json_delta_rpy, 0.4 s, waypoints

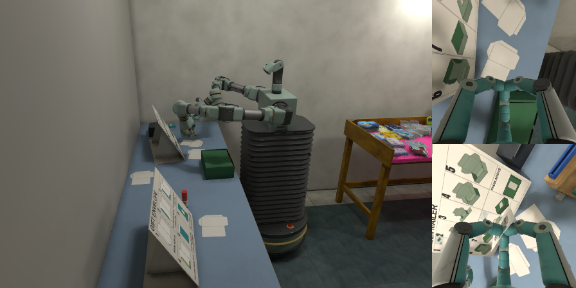R 568 -190 185, 75 -1 -66, -66 1 -75, 1, tips 0 -10 131, 7 4 131, -7 4 131. L 581 58 154, -27 -38 -88, -60 -65 46, 0, tips 0 7 133, 5 -3 134, -5 -2 133. Base. Camera 676 1927 896, -12 -91 -40, -99 13 0

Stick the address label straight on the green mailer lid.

{"right": {"position": {"x": -52.2, "y": 173.6, "z": -11.9}, "rotation": {"roll": 0.0, "pitch": 0.3, "yaw": 0.6}, "grip": 0.00, "thumb": {"thumb_x": 0.0, "thumb_y": 2.4, "thumb_z": -1.4}, "index": {"index_x": -3.0, "index_y": -1.7, "index_z": -2.4}, "middle": {"middle_x": 2.6, "middle_y": -1.9, "middle_z": -1.7}}, "left": {"position": {"x": 0.1, "y": 1.5, "z": -0.2}, "grip": 0.07, "thumb": {"thumb_x": 0.0, "thumb_y": -13.7, "thumb_z": -10.7}, "index": {"index_x": -19.5, "index_y": 11.2, "index_z": -19.5}, "middle": {"middle_x": 19.6, "middle_y": 10.5, "middle_z": -18.5}}, "base": {"forward": -0.1, "left": 0.1, "turn_left": 0.0}}
